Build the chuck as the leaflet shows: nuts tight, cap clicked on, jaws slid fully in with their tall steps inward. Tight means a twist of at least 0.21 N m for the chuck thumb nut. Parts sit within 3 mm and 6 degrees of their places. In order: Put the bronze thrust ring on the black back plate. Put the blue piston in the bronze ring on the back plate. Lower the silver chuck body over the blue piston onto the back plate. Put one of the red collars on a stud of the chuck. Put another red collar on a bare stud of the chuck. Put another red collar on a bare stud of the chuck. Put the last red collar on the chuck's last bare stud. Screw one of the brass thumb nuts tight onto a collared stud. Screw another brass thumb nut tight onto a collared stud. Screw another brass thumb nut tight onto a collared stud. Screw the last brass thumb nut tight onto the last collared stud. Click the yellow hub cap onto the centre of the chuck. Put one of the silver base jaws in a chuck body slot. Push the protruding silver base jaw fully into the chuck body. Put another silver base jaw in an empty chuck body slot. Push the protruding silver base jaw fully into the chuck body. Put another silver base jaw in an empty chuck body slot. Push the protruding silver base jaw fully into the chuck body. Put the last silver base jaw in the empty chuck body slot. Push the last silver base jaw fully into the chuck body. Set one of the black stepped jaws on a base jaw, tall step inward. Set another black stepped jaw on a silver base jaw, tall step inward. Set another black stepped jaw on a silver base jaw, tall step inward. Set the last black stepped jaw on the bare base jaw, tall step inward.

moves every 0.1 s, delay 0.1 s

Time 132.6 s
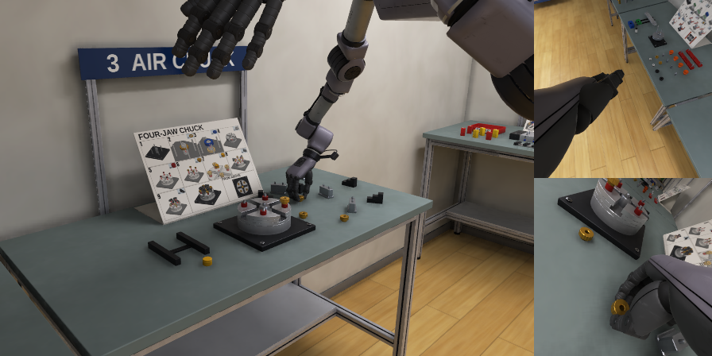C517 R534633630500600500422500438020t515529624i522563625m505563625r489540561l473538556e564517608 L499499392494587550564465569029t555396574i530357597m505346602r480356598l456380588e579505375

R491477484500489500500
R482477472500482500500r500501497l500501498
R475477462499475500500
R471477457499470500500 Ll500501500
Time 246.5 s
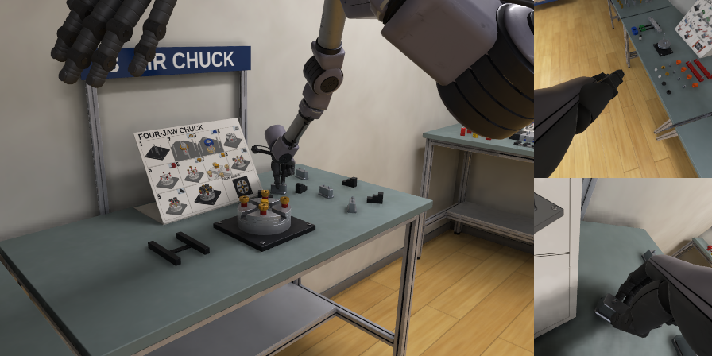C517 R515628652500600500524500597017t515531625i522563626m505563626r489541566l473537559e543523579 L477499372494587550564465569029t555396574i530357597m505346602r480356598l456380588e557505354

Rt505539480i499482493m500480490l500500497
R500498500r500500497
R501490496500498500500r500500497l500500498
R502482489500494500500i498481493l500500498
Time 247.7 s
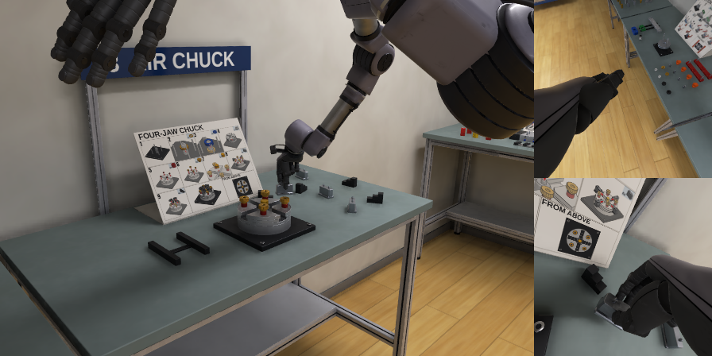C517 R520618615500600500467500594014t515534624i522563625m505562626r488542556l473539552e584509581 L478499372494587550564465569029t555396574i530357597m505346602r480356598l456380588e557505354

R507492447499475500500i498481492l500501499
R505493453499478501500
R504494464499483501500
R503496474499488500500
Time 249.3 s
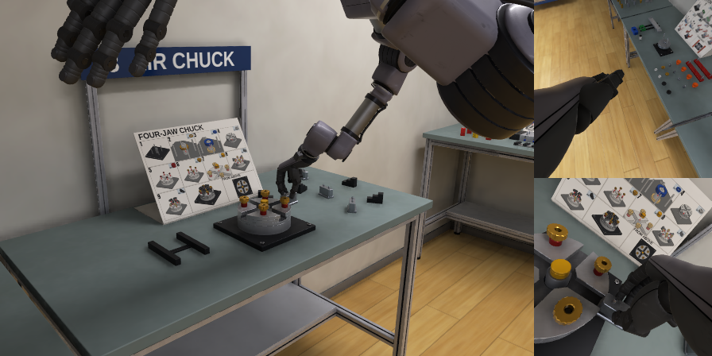C517 R521615586499600498431501572014t515534624i522563625m505562626r488543556l472540551e595508573 L477499372494587550564465569029t555396574i530357597m505346602r480356598l456380588e557505354

hold
R496498496
R491499492
R488499490
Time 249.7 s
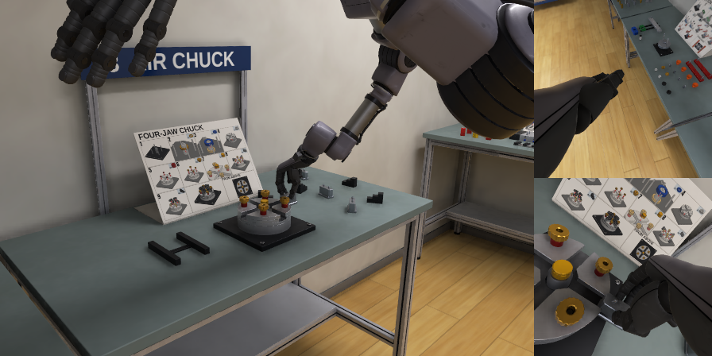C517 R521615586499600498431501572014t515534624i522563625m505562626r488543556l472540551e594509572 L478499372494587550564465569029t555396574i530357597m505346602r480356598l456380588e557505354

R489499491
R494499495
hold
R500498500
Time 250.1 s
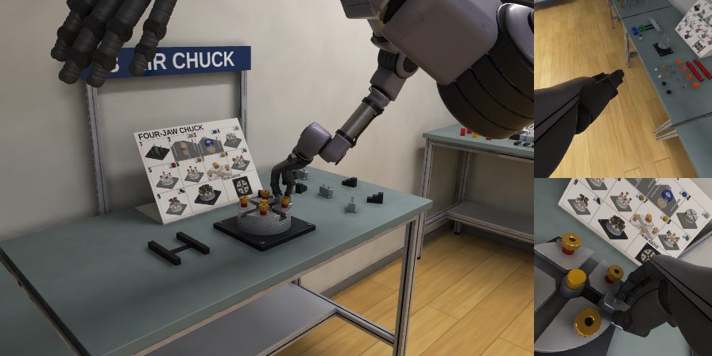C517 R517615582499600498431501572014t515534624i522563625m505562626r488543556l472540551e593512569 L477499372494587550564465569029t555396574i530357597m505346602r480356598l456380588e557505354

hold
R500500500t504528488i499485495m500484493
Rt501510497i500495498m500494498
Rt500499500i500501500m500501500
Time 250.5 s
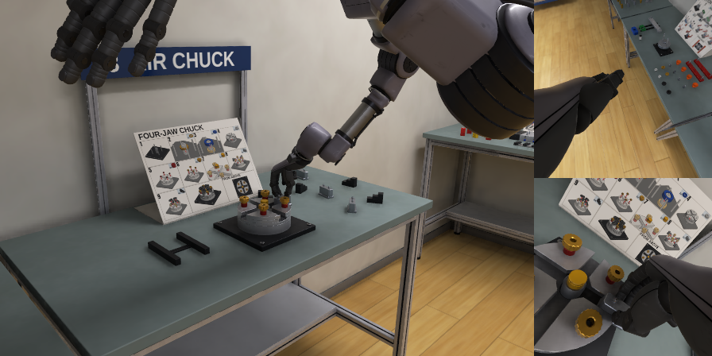C517 R517615582499600498431501572014t515534624i522563625m505562626r488543556l472540551e593512569 L477499372494587550564465569029t555396574i530357597m505346602r480356598l456380588e557505354

R501499501 Ll500501501
Ri500501500m500501500 Ll500498497
Rt500500499i500501500m500501500
R500500500t500498500i500503500m500503500
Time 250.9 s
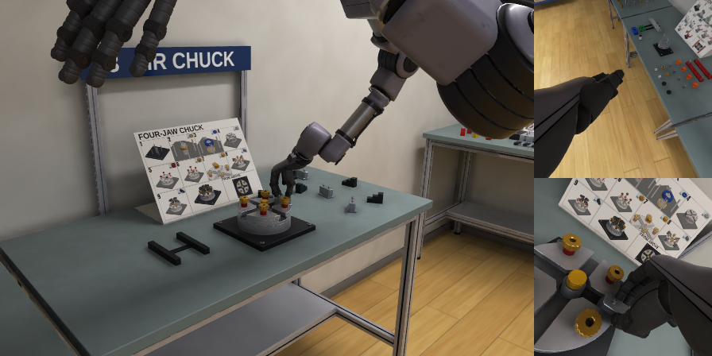C517 R517615582499600498431501572018t515531624i522564625m505564626r488543556l472540551e594512569 L477499372494587550564465569029t555396574i530357597m505346602r480356598l457381590e557505354

Rt500493500i501506500m500506500r500499503l500499502
Rt500491500i501507500m500506499r500498506l501498505
Rt500494500i500504500m500503499r500497507l501498506
Ri500501500r500499505l500499505
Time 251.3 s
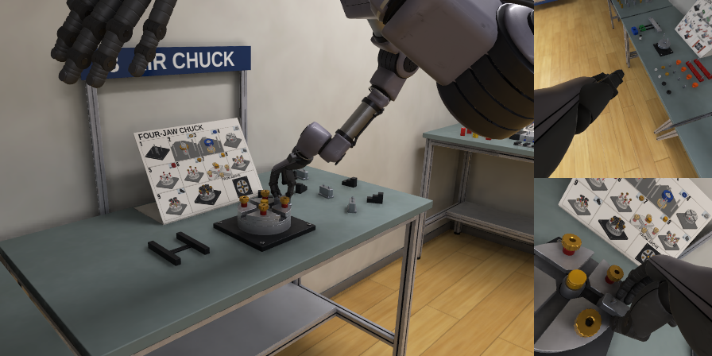C517 R517615582499600498431501572030t514525624i523570625m505569626r488542559l473539553e594512569 L477499372494587550564465569029t555396574i530357597m505346602r480356598l456380588e557505354

Rt501500500i500499500r500500504l500500504
hold
hold
R502500502
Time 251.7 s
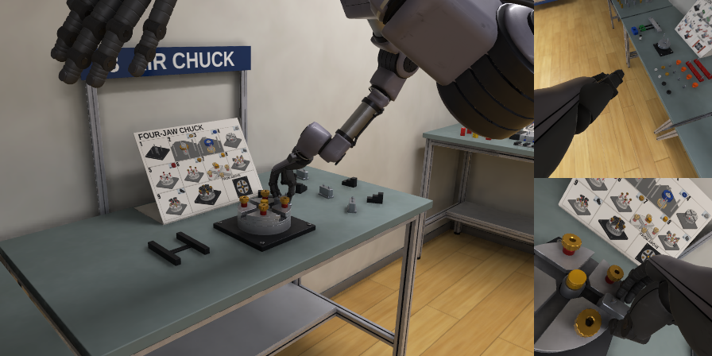C517 R517615582499600498431501572033t515523624i523571625m505570625r489540565l473538559e594512569 L477499372494587550564465569029t555396574i530357597m505346602r480356598l456380588e557505354

R510500509501500500500
R517501518
R514501524
R504501523501500499500
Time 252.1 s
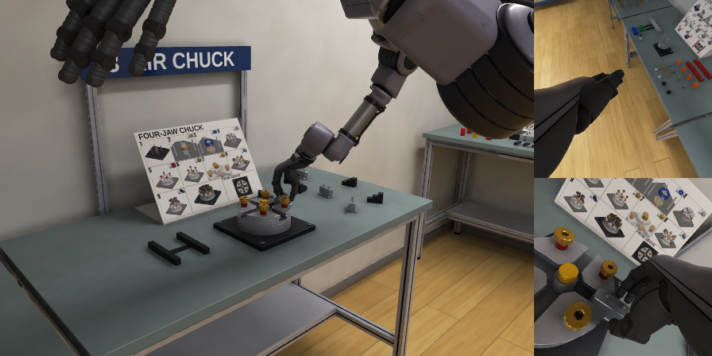C517 R520615586499600499431500572033t515523624i523570625m505570625r489540566l473538559e594509572 L477499372494587550564465569029t555396574i530357597m505346602r480356598l456380588e557505354

R491500513
R483500501
R481500492
R484500488t500501500
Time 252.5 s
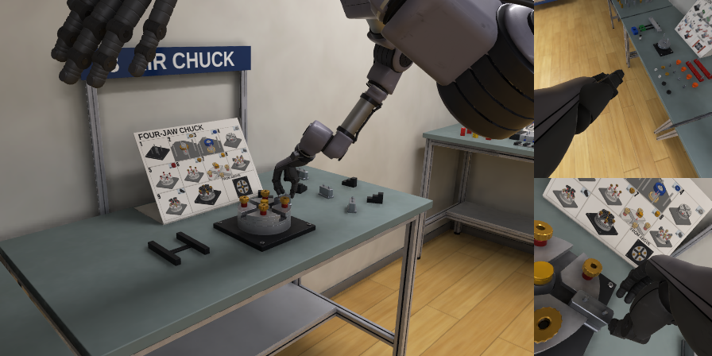C517 R518616592500600500431500572033t515522624i523570625m505570625r489540566l473538559e591509576 L478499372494587550564465569029t555396574i530357597m505346602r480356598l456380588e557505354

R488500489 Ll500501501
R490500491 Ll500498497
R494500495t502502500
hold
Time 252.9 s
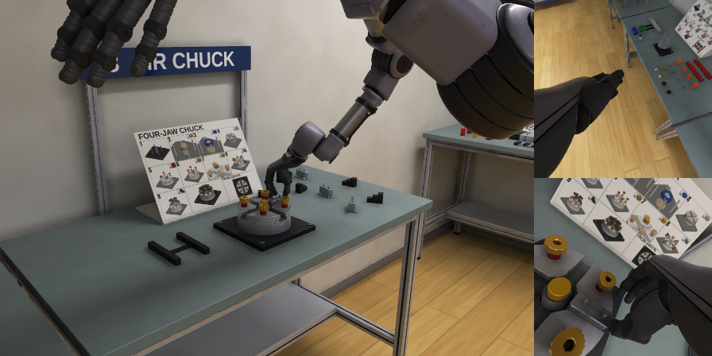C517 R513616587500600500431500572033t514522624i523570625m505570625r489540566l473538559e590512572 L477499372494587550564465569029t555396574i530357597m505346602r480356598l457381590e557505354

hold
R505491505t503499500i500502500m500503500
R511483511500503500500t503497500i500504500m500504500
R518485521500512500500
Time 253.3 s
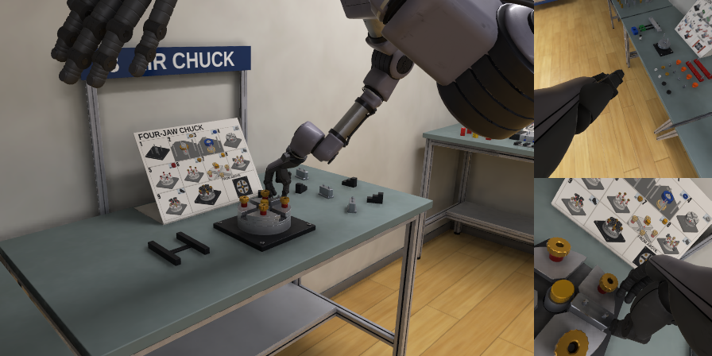C517 R513615587500600499431500572033t514523624i523571625m505571625r489540566l473538559e590511573 L477499372494587550564465569029t555396574i530357597m505346602r480356598l456380588e557505354

R522493527500523500500t499497500
R526501533500530500500t499499500
R528505536500533500500
R530508538500535500500
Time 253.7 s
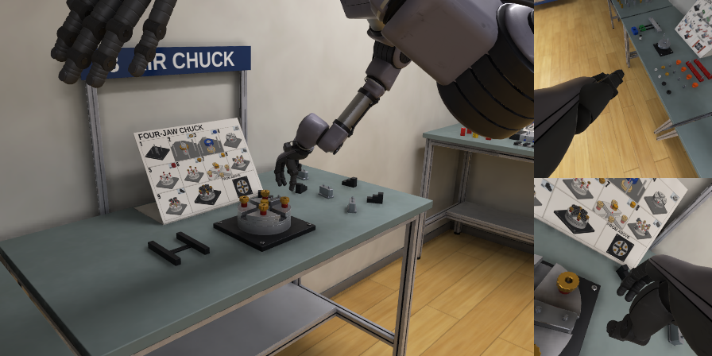C517 R522611598500600499453501588040t516519624i523574625m505574625r489540566l473538559e592506579 L477499372494587550564465569029t555396574i530357597m505346602r480356598l456380588e557505354

R530508538500536499500
R529508537501536499500
R529508538501536499500
R530509538500536499500
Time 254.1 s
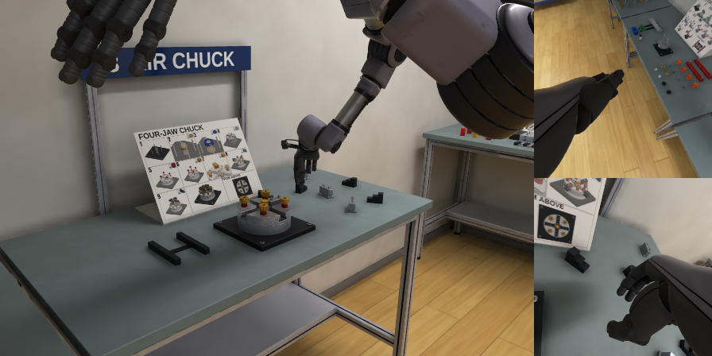C517 R534614613499600499501501600040t515519624i523574625m505574625r489540566l473538559e588505582 L477499372494587550564465569029t555396574i530357597m505346602r480356598l456380588e557505354

R530508539500536499500
R530508538500536499500
R529507537500535499500
R527507535500533499500
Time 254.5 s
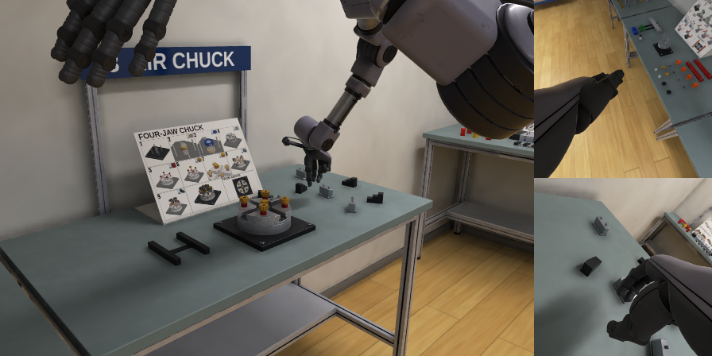C517 R546617629499600499550501587040t515519624i523574625m505574625r489540566l473538559e581505588 L477499372494587550564465569029t555396574i530357597m505346602r480356598l456380588e557505354

R525506533500531499500 Ll500501501
R519505525500524499500 Ll500498497
R513503518500517499500
R507502509500509499500
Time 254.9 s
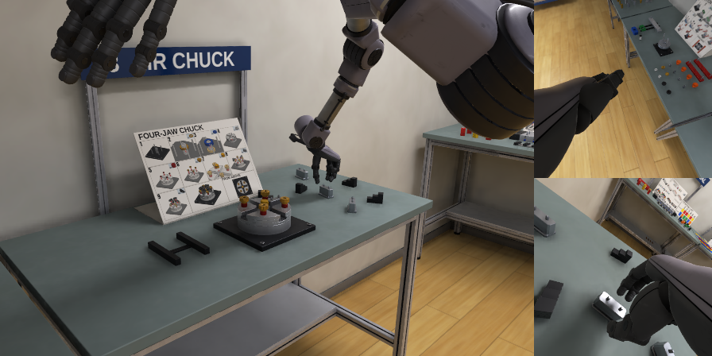C517 R556620642499600499581501559040t515519624i523574625m505574625r489540566l473538559e572507591 L477499372494587550564465569029t555396574i530357597m505346602r480356598l457381590e557505354

hold
hold
hold
R502509500501500500500t500503500i500497500m500497500
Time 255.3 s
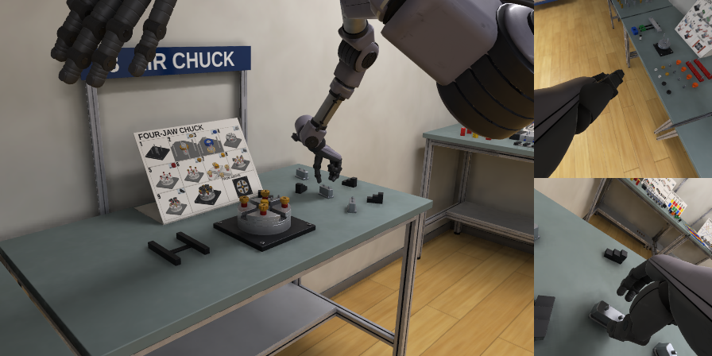C517 R558620644500600499585501552040t515519624i523574625m505574625r489540566l473538559e569508591 L477499372494587550564465569029t555396574i530357597m505346602r480356598l456380588e557505354

R503517499501500499500t500505500i500495500m500495500
R503521497
R501518498t499504500i500496500m500495500
R501511499t499503500i500496500m500495500
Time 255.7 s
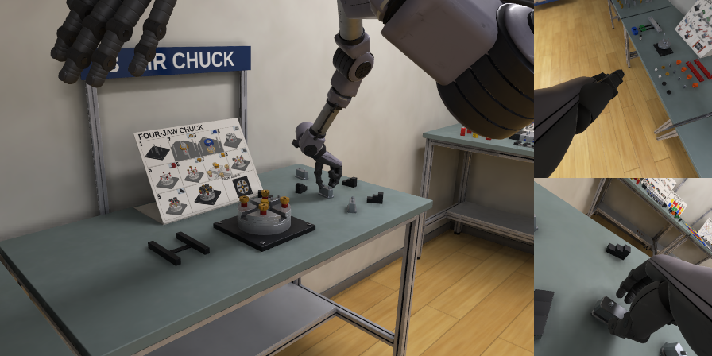C517 R559627644500600500585500552031t516524624i523570625m505569625r489540566l473538559e565515586 L477499372494587550564465569029t555396574i530357597m505346602r480356598l456380588e557505354

Rt500503500i500496500
Rt500504500i500495500m500495500
Rt500504500i500495500m500495500
R500500500t500504500i500495500m500495500
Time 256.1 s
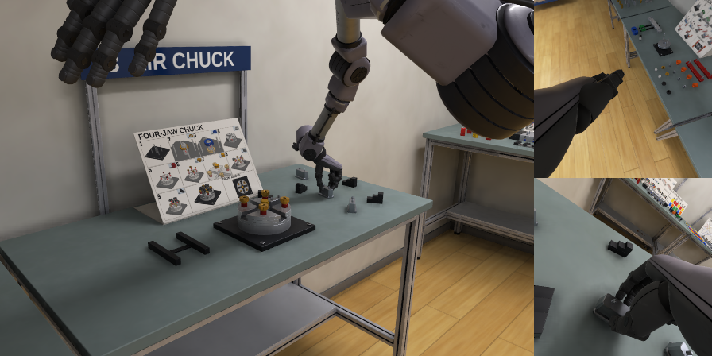C517 R559629644501600500585500552021t515528624i522564625m505563625r489540566l473538559e562518583 L477499372494587550564465569029t555396574i530357597m505346602r480356598l456380588e557505354

Rt500504500i500495500m500498500
Rt501500500i500499500m500499500
Rt501515496i499494498m500493497r500500499l500500499
Rt503529488i499486494m500486493r500500497l500500497
Rt505539481i498481492m500481490 Ll500501501
R499499500t505537482r500500497l500500498 Ll500498497
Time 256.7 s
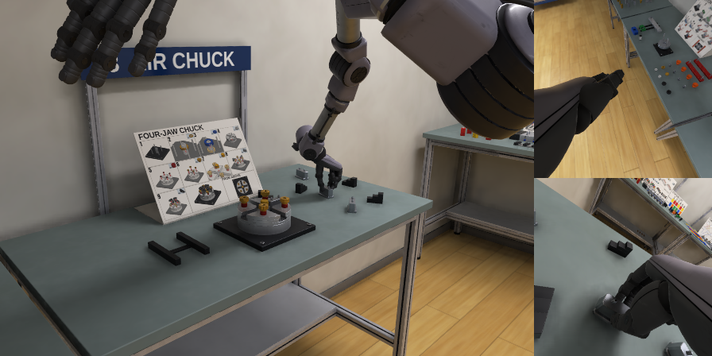C517 R559629644501600500585499552015t515531624i522561625m505561625r489541564l473538558e562518583 L477499372494587550564465569029t555396574i530357597m505346602r480356598l456380588e557505354

R497491498498496500500t505537482i498480492m500480490r500500497l500500498
R494485494495492501500l500500498
R490486486489484501500r500500497l500500498
R485492477484477501500
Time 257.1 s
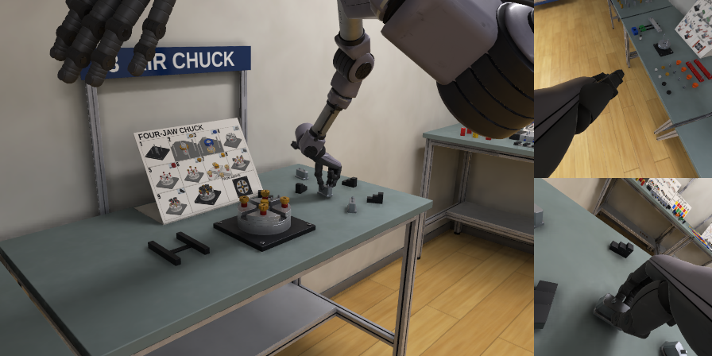C517 R557626642500600497582501557014t515532624i522561625m505561625r489541561l473538555e567514586 L477499372494587550564465569029t555396574i530357597m505346602r480356598l456380589e557505354

R483497470481473501500r500501497l500501498
R484498468481471501500
R484498466481469502500
R486496463481469502500r500501499l500501498
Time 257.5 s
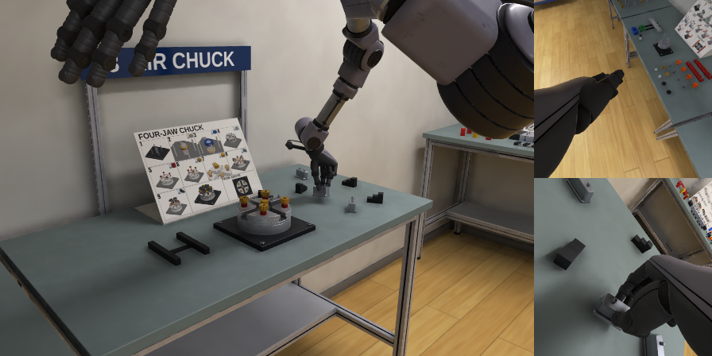C517 R551624630505597474558519580014t515532624i522561625m505561625r488541557l473539553e573507590 L477499372494587550564465569029t555396574i530357597m505346602r480356598l456380588e557505354

R488494462482469503500
R489492461482468504500
R491491460483468504500
R492489459483469504500
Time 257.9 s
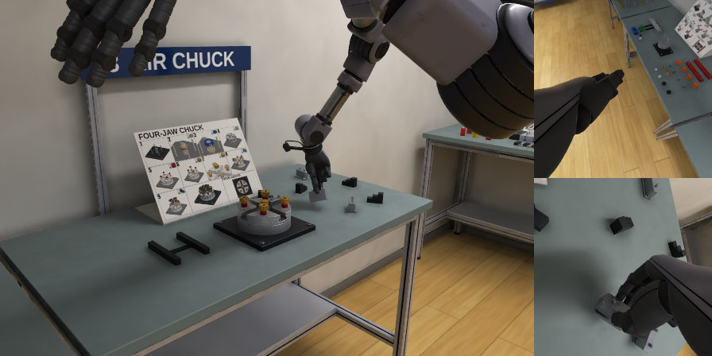C517 R547622614518588455518542589014t515532624i522561625m505561625r488542556l472540551e578502592 L477499372494587550564465569029t555396574i530357597m505346602r480356598l456380588e557505354

R493488458484468505500
R495487458484468506500
R496487458485469507500
R496488459485469508500
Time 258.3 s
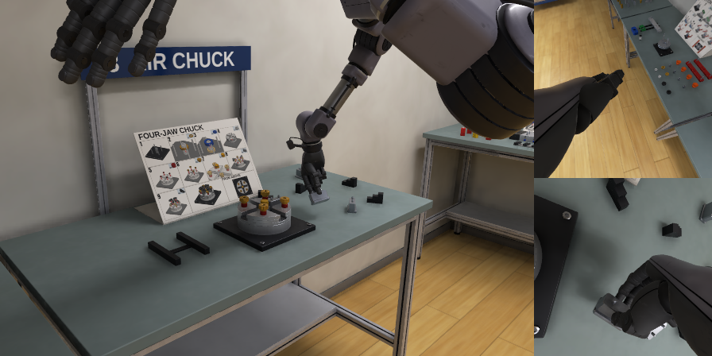C517 R545617596535579449476560576014t515532624i522561625m505561625r488542556l472540551e582497594 L477499372494587550564465569029t555396574i530357597m505346602r480356598l456380588e557505354

R496490461486468510500
R496491462487468511500
R496494465489469512500
R494498468491469513500
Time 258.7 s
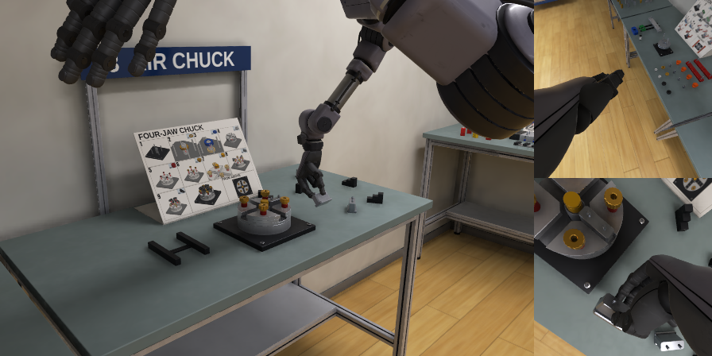C517 R544613580547575453440566544014t515532624i522561625m505561625r488542556l472540551e586494593 L477499372494587550564465569029t555396574i530357597m505346602r480356598l456380588e557505354

R492501471493470515500 Ll500501501
R490503473494471516500 Ll500498497
R489503474495471517500
R487503475497472518500
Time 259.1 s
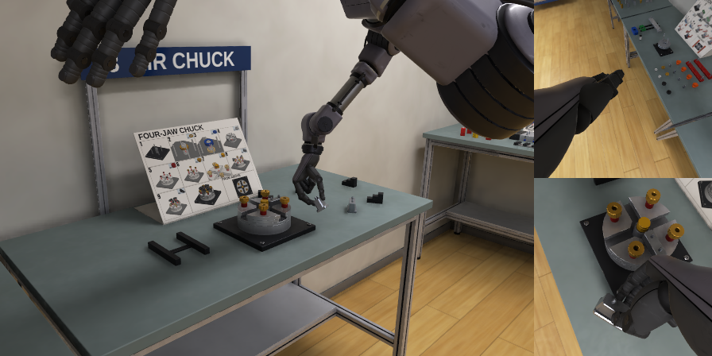C517 R541613568549580467416554506014t514532624i522561625m505561625r488542556l472540551e589498588 L477499372494587550564465569029t555396574i530357597m505346602r480356598l456381590e557505354

R486502475499472519500
R485502476500473520500
R483501478501474520500
R481500478502474521500
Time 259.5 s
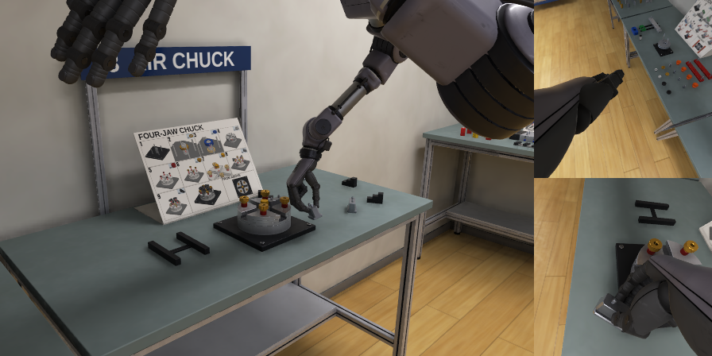C517 R536615558537591482410530470014t514532624i522561625m505561625r488542556l472540551e592503581 L477499372494587550564465569029t555396574i530357597m505346602r480356598l456380588e557505354

R480499479504475521500
R481499481505477521500
R483498485505482517500
R488498490504488512500
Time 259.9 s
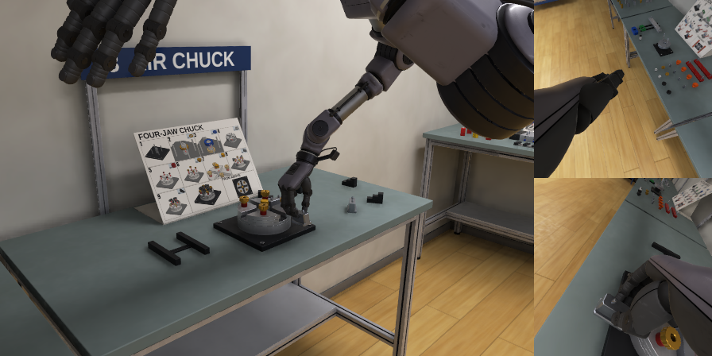C517 R526616549509600497422505437014t514532624i522561625m505561625r488542556l472540551e594508574 L477499372494587550564465569029t555396574i530357597m505346602r480356598l456380588e557505354

R494498495502494507500
hold
hold
R499499500
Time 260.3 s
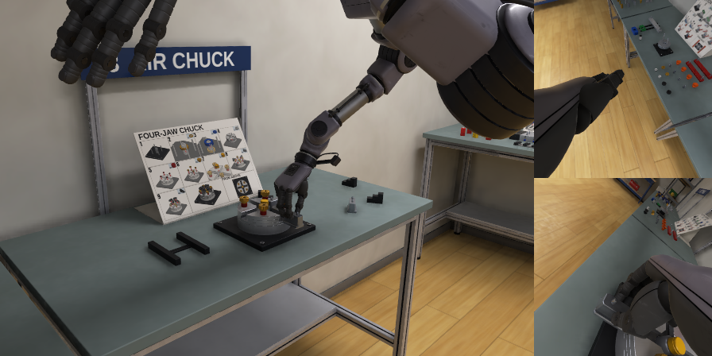C517 R523616547500600500427500431014t514532624i522561625m505561625r488542556l472540551e594508573 L477499372494587550564465569029t555396574i530357597m505346602r480356598l456380588e557505354

R499499500
R496498502500499499500
R493497505501498499500
R491498507 Ll500501501
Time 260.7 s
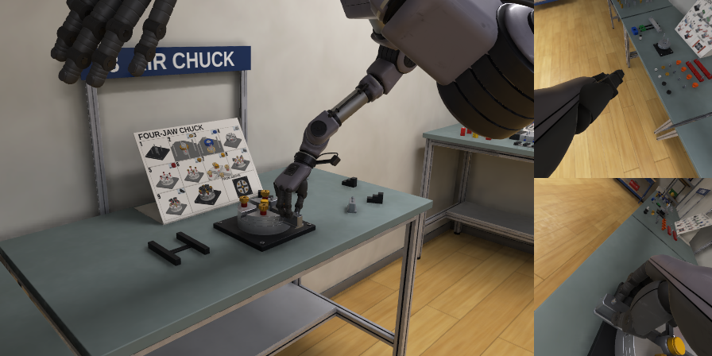C517 R523616548501600500427500431014t514532624i522561625m505561625r488542556l472540551e594509573 L478499372494587550564465569029t555396574i530357597m505346602r480356598l456380588e557505354

R493499507 Ll500498497
R496499506
hold
hold
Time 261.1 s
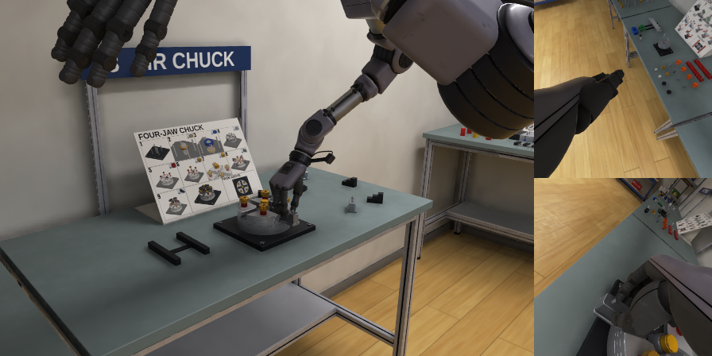C517 R520615550501600501428501430014t515532624i522561625m505561625r488542556l472540551e591509576 L478499372494587550564465569029t555396574i530357597m505346602r480356598l456381589e557505354

hold
R496499504t506537482i498479491r500501499l500501500
R492500508
R489499512
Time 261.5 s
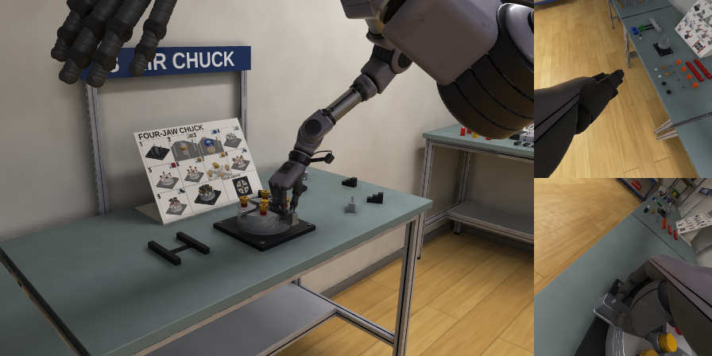C517 R519615551501600501428501430014t515532624i522561625m505560625r488543556l472540551e590509577 L478499372494587550564465569029t555396574i530357597m505346602r480356598l456380588e557505354

R490499511
R494499506
R497499502
hold
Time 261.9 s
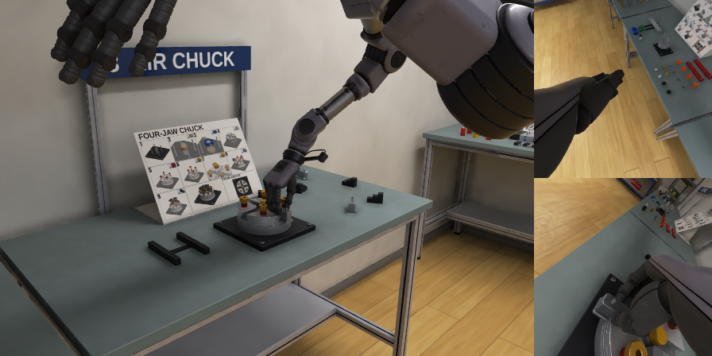C517 R515615555501600501428501430014t515532624i522560625m505560625r488543555l472541551e587509580 L477499372494587550564465569029t555396574i530357597m505346602r480356598l456380588e557505354

hold
R500500500t504529488i499484494m500485493
Rt501510497i500495498m500495498
Rt500499500i500501500m500501500
hold
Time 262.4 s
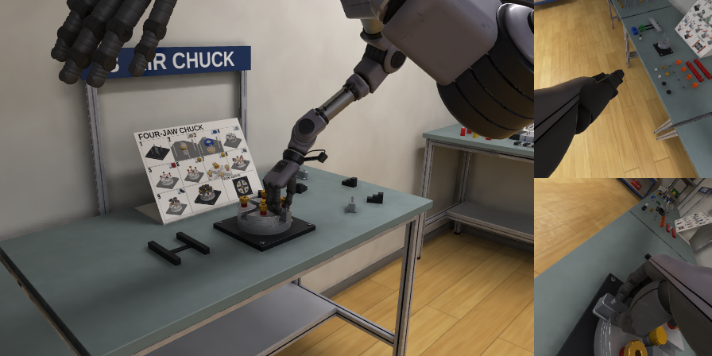C517 R515616555501600501428501430015t515531624i522561625m505560625r488543555l472541551e587509580 L477499372494587550564465569029t555396574i530357597m505346602r480356598l456380588e557505354

Ri500501500m500501500
Rt500500499i500501500m500501500
Rt500498500i500503500m500503500
Rt500495500i501506500m500506500r500499503l500499502 Ll500501501
Rt500493500i501507500m500507500r500497506l501498505 Ll500498497
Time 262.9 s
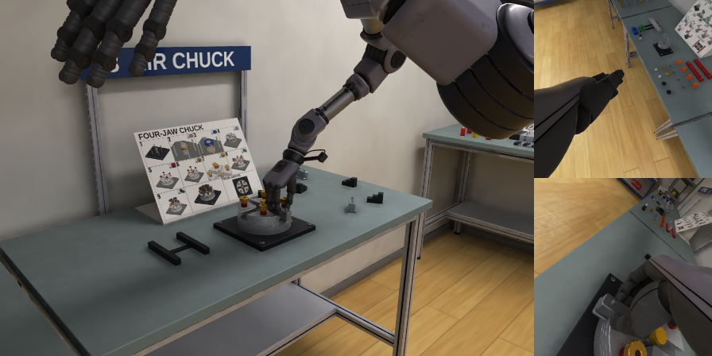C517 R515615555501600501428501430020t515528624i522563625m505563626r488543555l472541551e587509580 L477499372494587550564465569029t555396574i530357597m505346602r480356598l456380588e557505354

Rt500496500r500497506l501498506
Rr500498506l500498505
Rr500500505l500499503
Rl500500502
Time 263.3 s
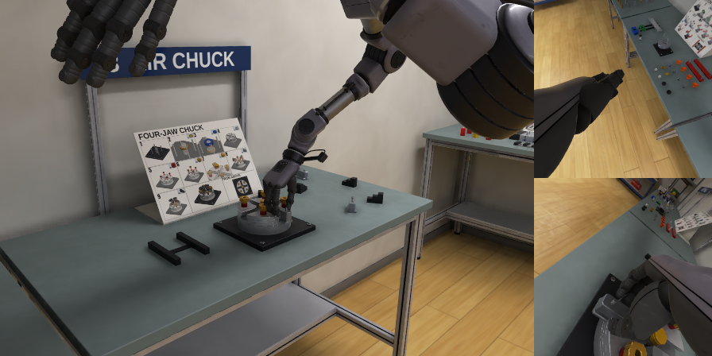C517 R515615555501600501428501430032t515523624i523570625m505570626r489540562l473538557e587509580 L477499372494587550564465569029t555396574i530357597m505346602r480356598l456380589e557505354

R501500499r500500502
R502500497l500500501
R509500490
R515500483499501500500
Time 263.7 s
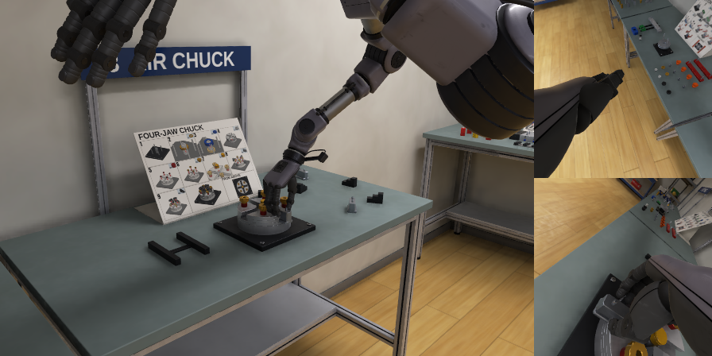C517 R516615554501600501428501430032t515523624i523570625m505570626r489540566l473538559e587509579 L477499372494587550564465569029t555396574i530357597m505346602r480356598l456380588e557505354

R511500477
R501500478
R489500489
R483500502
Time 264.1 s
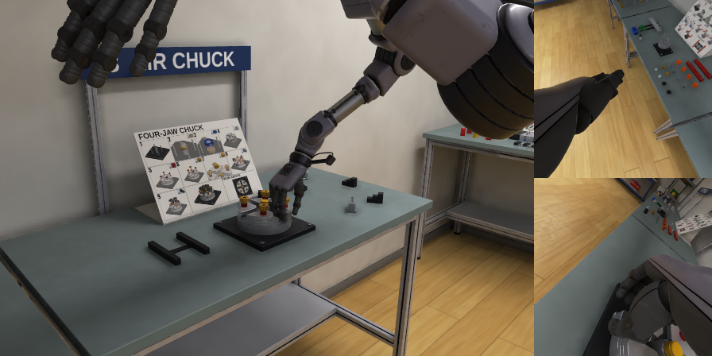C517 R520616546501600500428501431032t515523624i523570625m505570626r489540566l473538559e593511572 L478499372494587550564465569029t555396574i530357597m505346602r480356598l456380588e557505354

R483500511t500501500
R486500512t499501500
R490500511
R492500509
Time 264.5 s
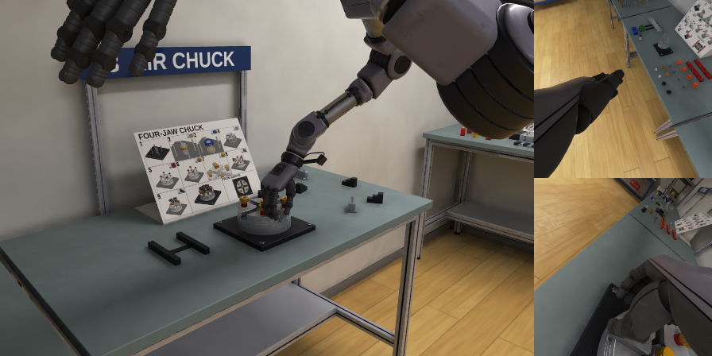C517 R514616548501600500428501431032t516523624i523570625m505570626r489540566l473538559e588512574 L477499372494587550564465569029t555396574i530357597m505346602r480356598l456380588e557505354

R494500506t498501500
hold
Ll500501501
Rt497501500 Ll500498497
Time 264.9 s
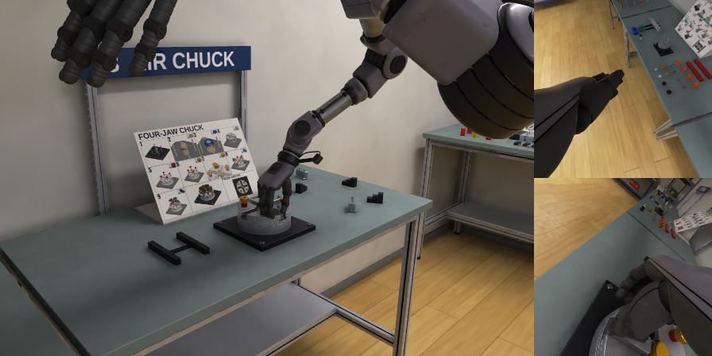C517 R512616550501600500428501431032t517523625i523570625m505571626r489540566l473538559e586512576 L478499372494587550564465569029t555396574i530357597m505346602r480356598l456381589e557505354

R499498501t497499500i500502500m500501499
R503491496t496496500i500504500m500504499
R507482493501501501500t496495500
R511477497502503499500m500503500
R511477505503507496500t501498500
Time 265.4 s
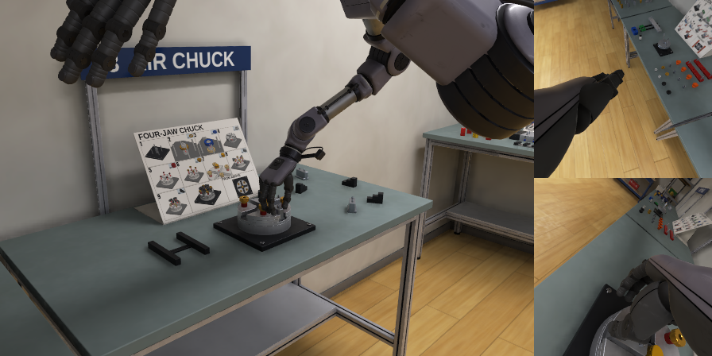C517 R514610549501600501426502432040t513519625i523574625m505574625r489540566l473538559e591508577 L477499372494587550564465569029t555396574i530357597m505346602r480356598l456380588e557505354

R511484514505512494500t502500500
R513494518506517494500
R515500519507520494500
R514500519508520495500
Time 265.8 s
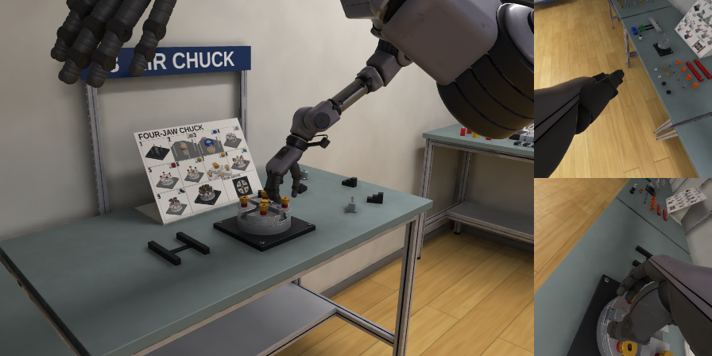C517 R520605556511599508414513450041t515519625i523574625m505575625r489540566l473538559e596504576 L477499372494587550564465569029t555396574i530357597m505346602r480356598l456380588e557505354

R513499517508520497500
R514499516508520499500
R513499513507520501500
R512499511507520502500
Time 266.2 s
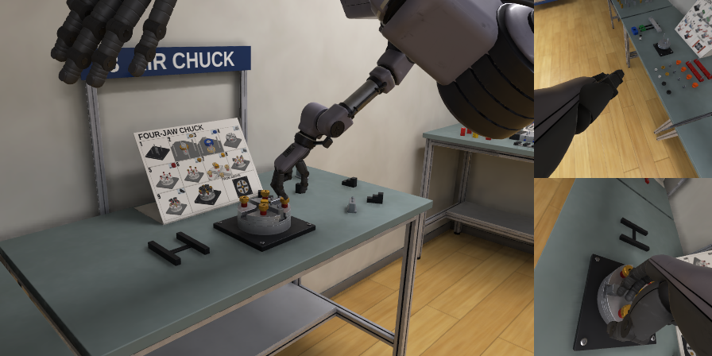C517 R524605562516598513405519474041t515519625i523574625m505575625r489540566l473538559e600502573 L477499372494587550564465569029t555396574i530357597m505346602r480356598l456380588e557505354

R512500508507519503500
R511500504506518504500
R511501501504516506500
R510502497503515507500
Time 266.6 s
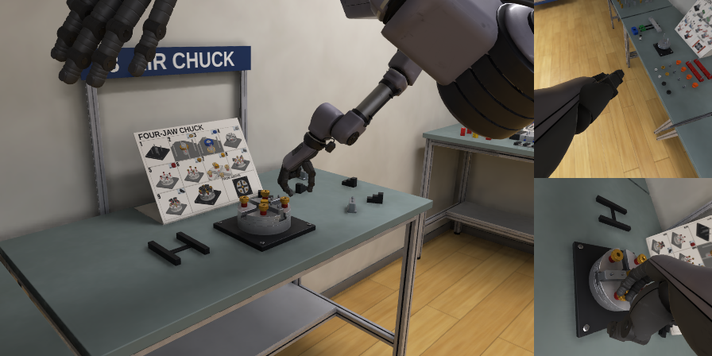C517 R529604565516597517401515502041t515519625i523574625m505575625r489540566l473538559e606501567 L477499372494587550564465569029t555396574i530357597m505346602r480356598l456380588e557505354

R511505492502513507500
R512507488501512507500
R514510484499511507500 Ll500501501
R516512479497509507500 Ll500498497
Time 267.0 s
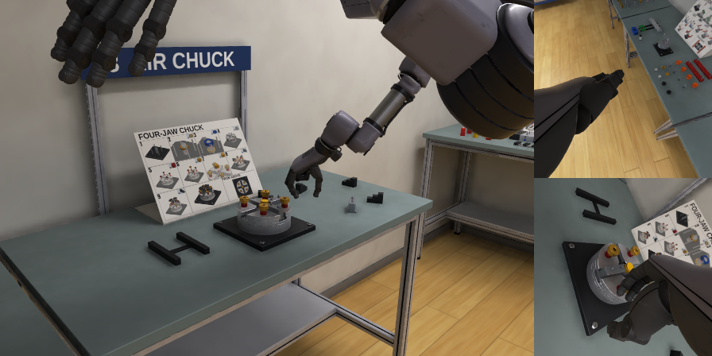C517 R533606562509598517402505520041t515519625i523574625m505575625r489540566l473538559e609501560 L477499372494587550564465569029t555396574i530357597m505346602r480356598l456380588e557505354

R518514473495508506500
R521515470494507505500
R523516467492506504500
R525516466492505503500
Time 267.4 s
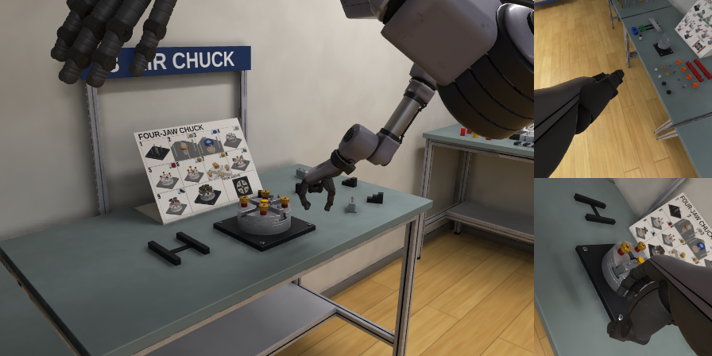C517 R542613548502600509405499532041t515519625i523574625m505575625r489540566l473538559e612502550 L477499372494587550564465569029t555396574i530357597m505346602r480356598l456380588e557505354

R522514470492504502500
R518511476493503501500
R510506487
hold
